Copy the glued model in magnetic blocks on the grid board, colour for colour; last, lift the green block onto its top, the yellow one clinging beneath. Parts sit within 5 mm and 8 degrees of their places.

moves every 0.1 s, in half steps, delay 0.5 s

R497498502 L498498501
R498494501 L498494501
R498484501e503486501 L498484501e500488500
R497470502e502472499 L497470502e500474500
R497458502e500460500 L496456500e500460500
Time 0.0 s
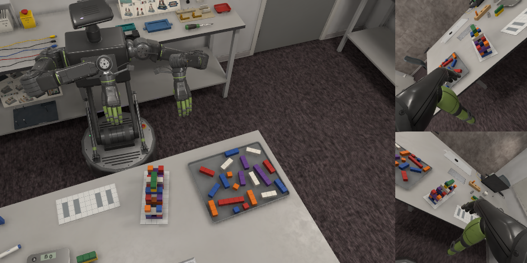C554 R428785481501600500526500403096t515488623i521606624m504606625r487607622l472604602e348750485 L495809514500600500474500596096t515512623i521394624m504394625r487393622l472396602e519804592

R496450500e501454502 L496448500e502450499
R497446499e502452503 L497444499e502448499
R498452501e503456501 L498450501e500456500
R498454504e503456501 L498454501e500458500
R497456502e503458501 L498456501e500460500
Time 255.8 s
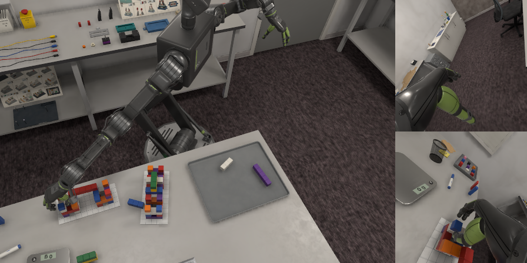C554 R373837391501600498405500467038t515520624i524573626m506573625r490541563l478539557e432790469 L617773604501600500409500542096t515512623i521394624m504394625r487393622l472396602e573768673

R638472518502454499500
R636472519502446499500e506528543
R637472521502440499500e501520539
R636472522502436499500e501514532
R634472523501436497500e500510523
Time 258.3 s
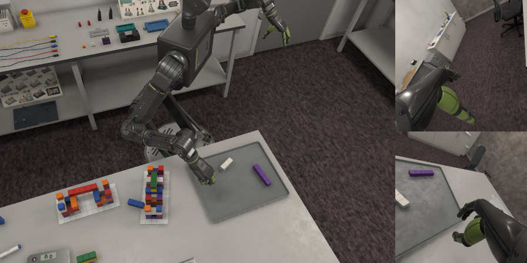C554 R530824422500600500589500454038t515520624i524572626m506573625r490540566l479539560e447802467 L618773604500600500409500542096t515512623i521394624m504394625r487393622l472396602e573768673

R627536542500444496500e635508499
R624536541499452498500e638502511
R620534541499464498500
R611534539498476497500
R590532532498486497500
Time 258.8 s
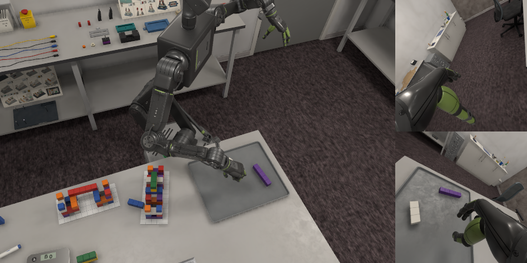C554 R564834432499600500599501510038t515520624i524572626m506573625r490540566l479539560e472802454 L618773604500600500409500541096t515512623i521394624m504394625r487393622l472396602e573768673

R559528520
R529520508
R510510501
hold
R497498499
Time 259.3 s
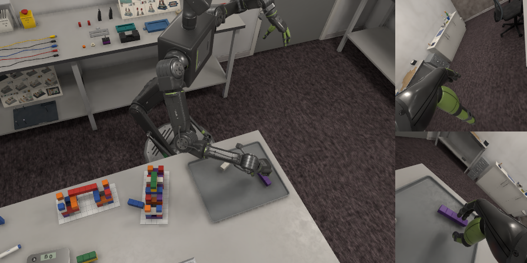C554 R596845443500600500588500548038t515520624i524572626m506573625r490540566l479539560e507802457 L618773604500600500409500541096t515512623i521394624m504394625r487393622l472396602e573768673

hold
hold
hold
hold
R494498499
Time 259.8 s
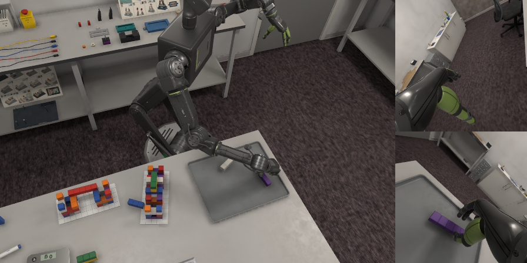C554 R605850446500600500587500550038t515520624i524572626m506573625r490540566l479539560e516800461 L618773605500600500409500542096t515512623i521394624m504394625r487393622l472396602e573768673

hold
hold
hold
R498518501
R497536502503500501500
R495540503
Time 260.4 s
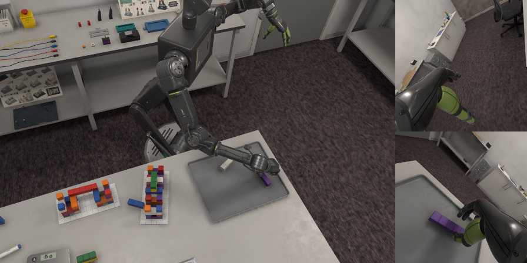C554 R604850446501600499587500550038t515520624i524572626m506573625r490540566l479539560e516800461 L618773605500600500409500541096t515512623i521394624m504394625r487393622l472396602e573768673

R497528499
R497514499
hold
R498498501
hold
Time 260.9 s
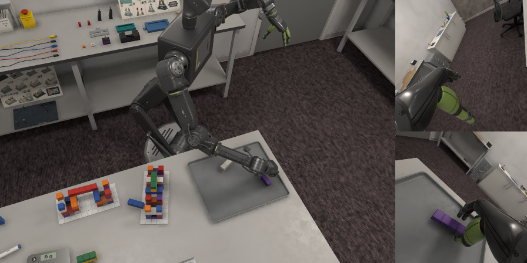C554 R604855446500600501587500550038t515520624i524572626m506573625r490540566l479539560e516801462 L618773605500600500409500541096t515512623i521394624m504394625r487393622l472396602e573768673

Rt500505500i500494500m500495500
hold
Rt500505500i500494500m500495500
Rt500504500i500494500m500495500
Rt500504500i500494500m500495500
Rt500504500i500498499m500495500
Rt500499500m500495500
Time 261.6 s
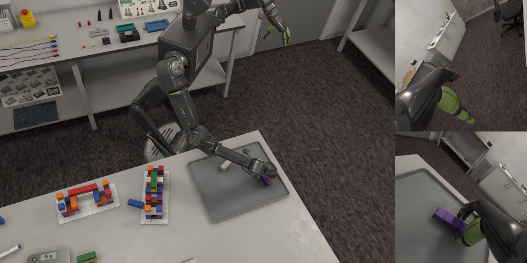C554 R604858446500600500587500550035t515522624i524571626m506572625r490540566l479539560e517802463 L618773605500600500409500542096t515512623i521394624m504394625r487393622l472396602e573768673

Rt500507498i499494498m500498499
Rt502519494i498489497m500493496r500500498l500501498
Rt503530489i498485495m500489494r500500497l501500497
R497496499t504532488i497484495m500487494r500500497l501500497
R497484499r500500497l501501497
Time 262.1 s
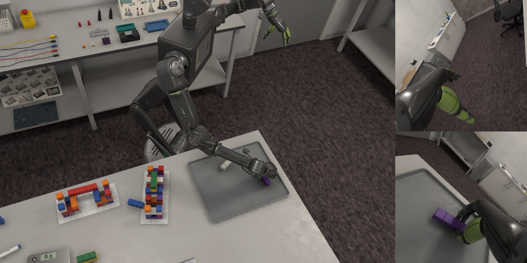C554 R604858447500600501587500550023t515526625i524564626m506564625r490540566l479539560e517802463 L618773605500600500409500541096t515512623i521394624m504394625r487393622l472396602e573768673

R497472499i497483494m499487494r500500497l501500498
R497462499r500500497l500500498
R494454499r500500497l500500498
R475446494500502500500
R449444489500504500500r500501498l500501498
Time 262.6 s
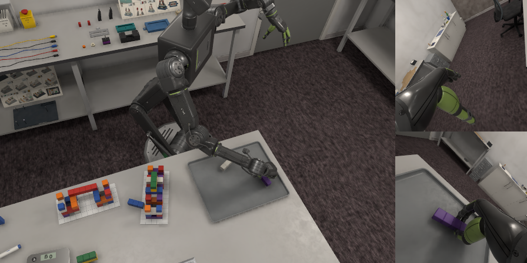C554 R604858446500600501587500550019t515528624i524562625m507563625r490540563l479539557e517802463 L618773604500600500409500542096t515512623i521394624m504394625r487393622l472396602e573768673

R413450481500510500500
R388454475500516500500
R374456472502522499500r499501499l500501499
R372458471503528501500
R373458470501532502500
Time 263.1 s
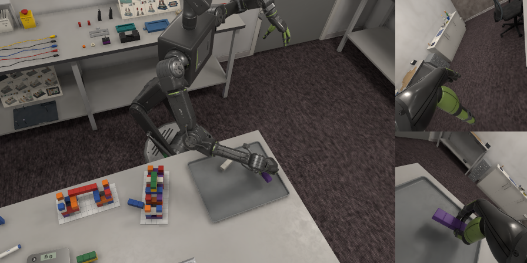C554 R602848446500600500587499549019t515528624i524562626m507563625r490540559l479540553e513801460 L618773605500600500409500541096t515512623i521394624m504394625r487393622l472396602e573768673

R374458472501534502500r500501499e372476502
R374458472501534502500e377476514
R373458470501536502500e386478528
R373458470501536502500e397486542
R373458470501534502500e411494555
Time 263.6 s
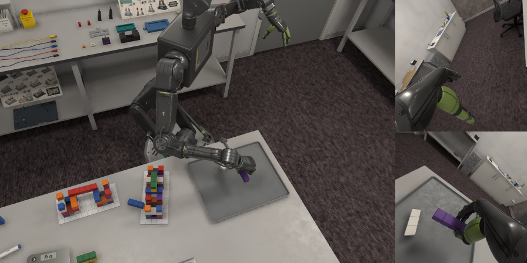C554 R570834439501600500595499531019t515528624i524562626m507563625r490541557l478542551e482802453 L618773604500600500409500542096t515512623i521394624m504394625r487393622l472396602e573769673

R373458470501534502500e426502562
R375458469501536502500
R375458469501536502500
R373458470501536502500
R372462468501536502500
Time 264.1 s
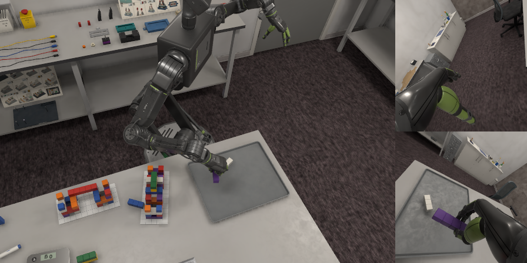C554 R537823431501600499600499500019t515528624i524562626m507563625r490542556l478542551e450797459 L618773604500600500409500542096t515512623i521394624m504394625r487393622l472396602e573768673

R370470468501536502500
R368482469501534502500
R368494469501534502500
R365500468501536502500
R365502468501536502500
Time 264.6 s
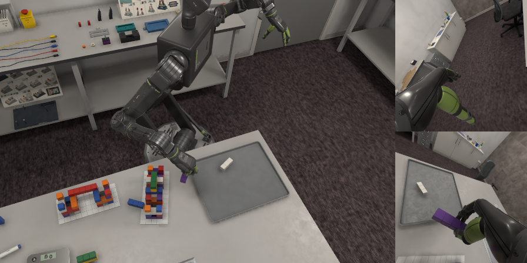C554 R504811424502600499595498468019t515528624i524562626m507563625r490542556l478542551e434797475 L618773604500600500409500542096t515512623i521394624m504394625r487393622l472396602e573768673

R366506470501536502500
R369510470500536500500
R369520470500536500500
R371530469499536503500
R372538471499534503500
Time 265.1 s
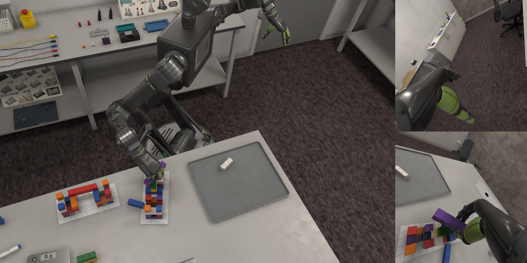C554 R468808416501600499580498440019t515528624i524562626m507563625r490542556l478542551e426797489 L617773605500600500409500542096t515512623i521394624m504394625r487393622l472396602e573768673

R372542471501534502500
R374544472501530502500
R376546473499526503500
R383546474498518501500
R396546477498512501500
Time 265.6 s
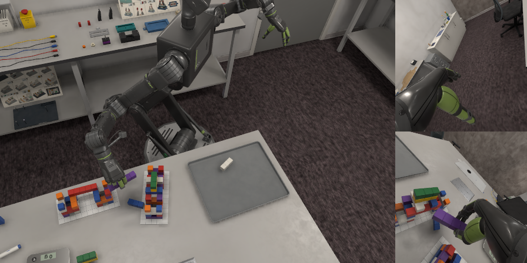C554 R434813408501600499557499418019t515528624i524562626m507563625r490542556l478542551e423795494 L617773605501600500409500542096t515512623i521394624m504394625r487393622l472396602e573768673

R429544485
R464538494
R486524499
hold
hold
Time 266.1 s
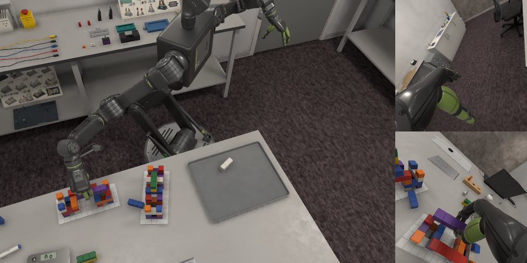C554 R401824401502600499537498407019t515528624i524562626m507563625r490542556l478542551e421790489 L617773605501600500409501542096t515512623i521394624m504394625r487393622l472396602e573768673

hold
hold
hold
R504498500
hold
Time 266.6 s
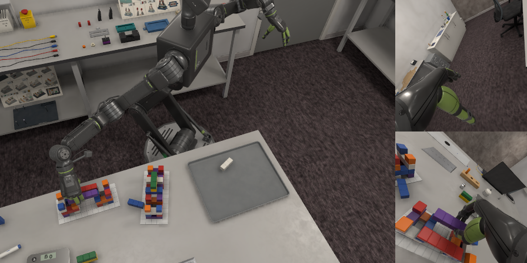C554 R394831399501600499536498407019t515528624i524562626m507563625r490542556l478542551e421788484 L617773604501600500409500541096t515512623i521394624m504394625r487393622l472396602e573768673

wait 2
R503514501502504499500t505531488i498484494r500501499
R503530501502508496500
R504532500502506496500
R503524498
R502514499
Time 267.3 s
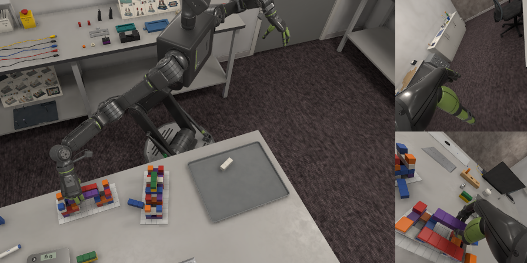C554 R394831399501600499536498407019t515528624i524562626m507563625r490542556l478542551e421788484 L617773604501600500409500542096t515512623i521394624m504394625r487393622l472396602e573768673

R501506502
hold
R503498501
R503498501
hold
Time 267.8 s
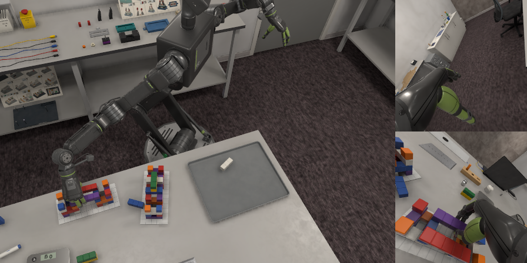C554 R394838399503600500532499405019t515528624i525562626m507563625r490543556l478542551e423790483 L617773604501600500409500541096t515512623i521394624m504394625r487393622l472396602e573768673

Rt504524492i497488496m499490496
Rt501508498i499496499m500496499
Rt500499500i500501500m500501500
Rt500497500i501503500m500503500
Rt500496500i500505500m500505500
Rt500495500i500509500m500507500r500498504l500499501
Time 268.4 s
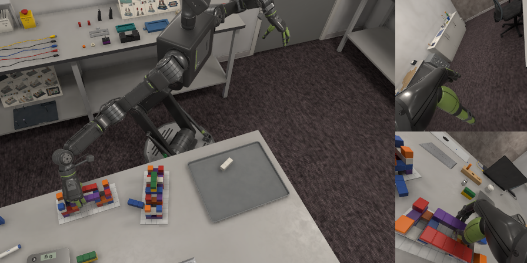C554 R394839399503600500532499405019t515528624i525562626m507563625r490543556l478542551e423790483 L617773604501600500409500542096t515512623i521394624m504394625r487393622l472396602e573768673

Rt500497500i499506500m500504500r500499504l501498505
Rt500499500r500498507l500499504
R503496501i499500500l500499502
R503486501t500501500r500500503l500500502
R500474500r500500502
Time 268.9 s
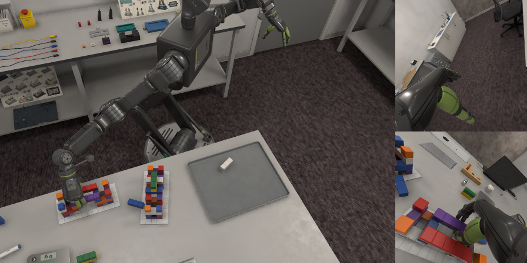C554 R394839399503600500532499405028t515524624i525567626m507567625r490543556l478542551e423790483 L617773604501600500409500542096t515512623i521394624m504394625r487393622l472396602e573768673

R500462500r500500502
R502458499r500500502l500500502
R503472501
Rr500500501
Rl501500501
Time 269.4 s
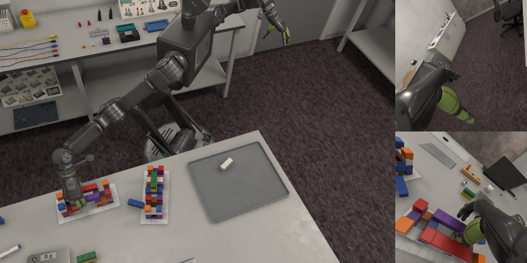C554 R394837399503600500532499405034t515522624i524571626m507570625r490541564l478540556e423790483 L617773604501600500409500542096t515512623i521394624m504394625r487393622l472396602e573768673

hold
R504496500t500494500i500505500m500506500
R520488506t500482500i500517500m500518500l500499501
R541480517500498500500t500474500i500525500m500526500
R572472529500490500500
R596466537500482500500
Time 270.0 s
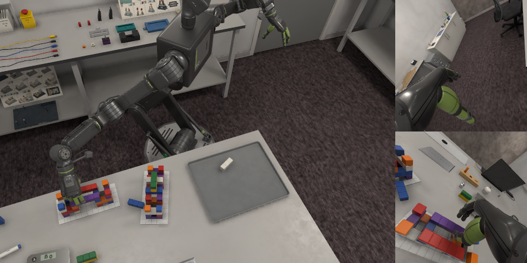C554 R394831399503600500532499405033t515523624i524571626m507570625r490540566l479540559e421788484 L617773604501600500409500541096t515512623i521394624m504394625r487393622l472396602e573768673

R611464542500472500500
R616462544502462499500
R619462544502454499500
R619462544502450499500
R619462544500450500500
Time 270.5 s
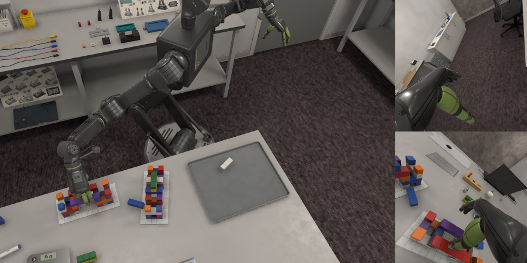C554 R402828402503600500535499406082t515499625i524595626m507595625r490540566l479539560e421791490 L617773604501600500409500541096t515512623i521394624m504394625r487393622l472396602e573768673

R619464544500450500500e506508494
R620472546502450499500
R622480545501450497500
R622490545501450497500
R622496545502450499500
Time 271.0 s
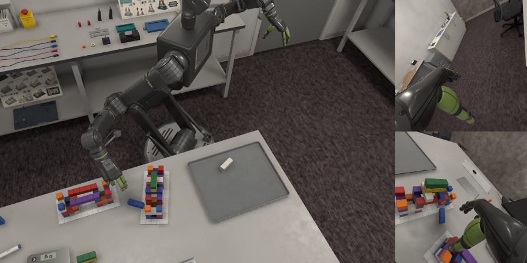C554 R436817415501600500568499427087t515495624i524597626m507598625r490540566l479539560e423796499 L617773605501600500409501541096t515512623i521394624m504394625r487393622l472396602e573768673

R622504545502450499500
R622514545499450498500
R619530544499450498500
R615542542502450499500
R612550541501450497500
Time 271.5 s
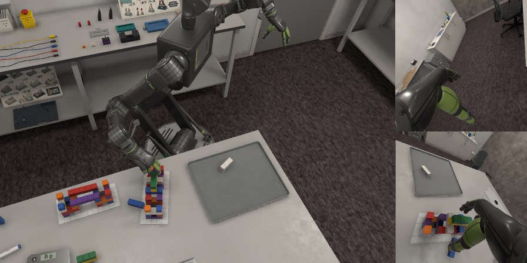C554 R468812428500600500594500465087t515495624i524597626m507598625r490540566l479539560e425798496 L617773605501600500409500541096t515512623i521394624m504394625r487393622l472396602e573768673

R611552542499452498500
R610552541499452498500
R611554539499450498500
R611554539499450498500e573514439
R610554541499452498500
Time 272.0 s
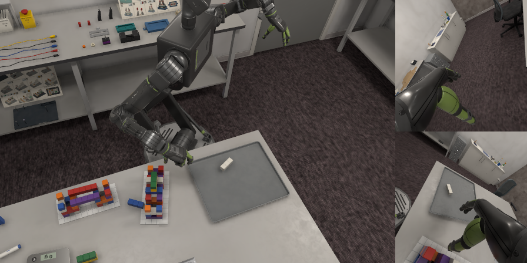C554 R499819440500600501599500510087t515495624i524597626m507598625r490540566l479539560e430800486 L618773605501600500409500541096t515512623i521394624m504394625r487393622l472396602e573768673

R610554541501456497500
R610556541501460497500
R603552538499472498500
R592550535499482498500
R564544524
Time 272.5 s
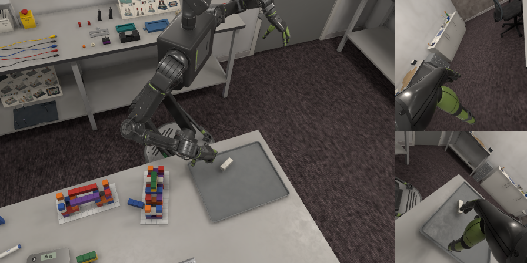C554 R529833451500600500585501553087t515495624i524597626m507598625r490540566l479539560e444803470 L618773604500600500409500541096t515512623i521394624m504394625r487393622l472396602e573768673

R536534513
R515520505499500498500
hold
hold
hold
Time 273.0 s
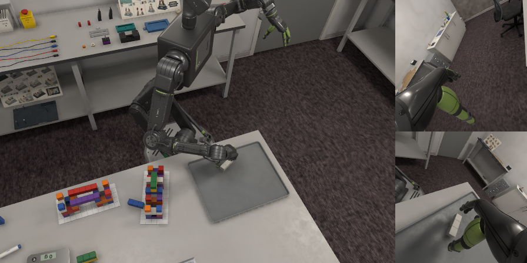C554 R556848462500600500568500574087t515496624i524597626m507598625r490540566l479539560e470809463 L618773604500600500409500542096t515512623i521394624m504394625r487393622l472396602e573768673

hold
hold
R496498498
hold
hold
hold
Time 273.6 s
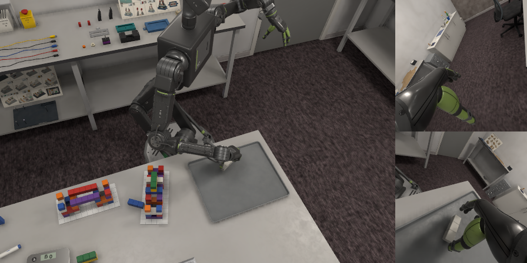C554 R559851463500600499567500574087t515495624i524597626m507598625r490540566l479539560e475811464 L618773605500600500409500541096t515512623i521394624m504394625r487393622l472396602e573768673

R496520500
R496538500e499512517
R496540500
R498528501
R498516501
hold
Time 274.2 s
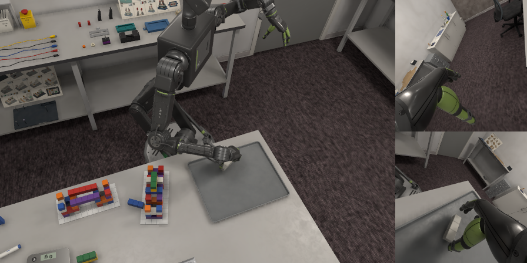C554 R559851462500600499567500574087t515495624i524597626m507598625r490540566l479539560e474811464 L618773604500600500409500541096t515512623i521394624m504394625r487393622l472396602e573768673

hold
hold
Rt500505500i500497500m500495500
hold
Rt500505500i500497500m500495500
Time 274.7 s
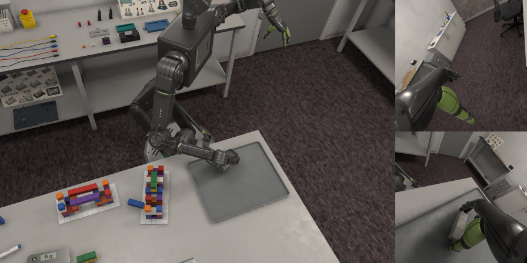C554 R558860462500600499567500574087t515496624i524597626m507598625r490540566l479539560e474813467 L618773604500600500409500542096t515512623i521394624m504394625r487393622l472396602e573768673

Rt500504500i500497500m500495500
Rt500505500i500497500m500495500
Ri500497500m500495500
Rt500499500i500497500m499500500
Ri500497500
Ri500497500
Rt500507500i500499500m500497500
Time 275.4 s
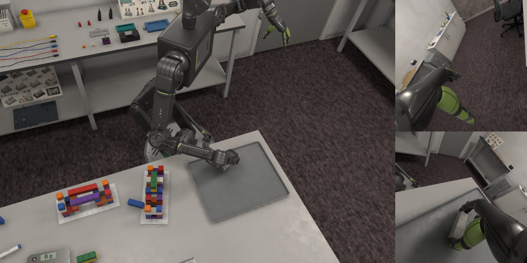C554 R558860462500600499567500574076t515502625i524593626m507591625r490540566l479539560e474813467 L618773605500600500409500541096t515512623i521394624m504394625r487393622l472396602e573768673

Rt500520500i499494500m500491499r500500497l501501498
Rt501531497i499487500m500485498l501500497
R500492500t502533497i499484500m500484498r500500497l501500497
R500480500t502533496i499483499m500482497r500500497l501500497
R497466499r500500497
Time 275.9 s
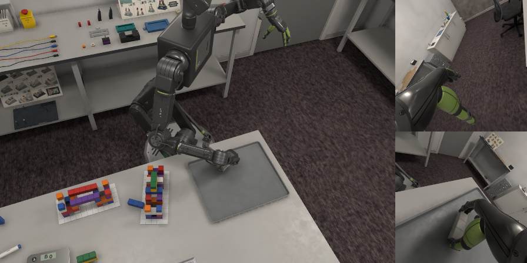C554 R558860462500600499567500574074t515501624i524589626m506590625r490540566l479539560e474813467 L618773605500600500409500541096t515512623i521394624m504394625r487393622l472396602e573768673

R497458499r500500497l500500498
R488450496500502500500r500500497l500500498
R471442487500506500500
R443442476500514500500r500501497l500501498
R416444463502526499500e413476504
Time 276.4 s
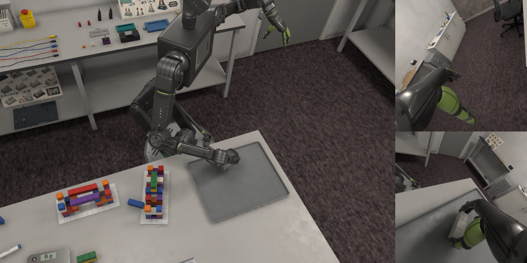C554 R559857462500600499567500574069t515505625i524589626m506589625r490540562l479539556e474813466 L618773604500600500409500541096t515512623i521394624m504394625r487393622l472396602e573768673

R397448455502538499500e396476522
R392448454501548502500r499501499l500501499e394478537
R391448457501552502500e403482553
R390448459501554502500e413486565
R390448462501554502500r500502499l500501499e428488570
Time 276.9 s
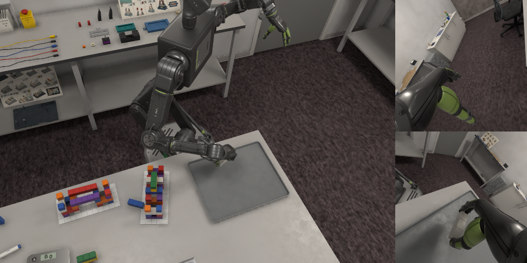C554 R550843459501600499573500568069t515505625i524589625m506589625r491541558l479540553e467809463 L618773604500600500409500542096t515512623i521394624m504394625r487393622l472396602e573768673

R391448464499552503500e439490573
R390448467499552503500e450490571
R387448469501554502500e458490568
R386448472501554502500e465490566
R385450474501554502500
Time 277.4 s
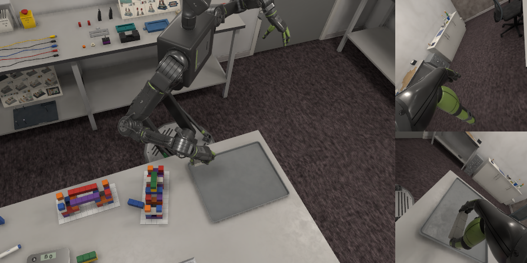C554 R521829447501600500596499529069t515505625i524589625m506589625r490542556l478541551e441803474 L618773604500600500409500541096t515512623i521394624m504394625r487393622l472396602e573768673

R384460475501554502500
R380476477501554502500
R375490481501554502500
R372498483501554502500
R374504486500552500500
